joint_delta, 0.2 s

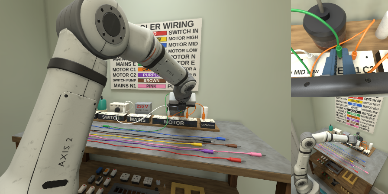R joints 27 15 96 44 31 -59, 674 -225 89, 77 1 -64, 1 -100 0, 10. Torso joints 200. Camera -55 -208 248, 97 22 -14, 22 -97 0

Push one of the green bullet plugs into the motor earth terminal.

R499500501501499499490
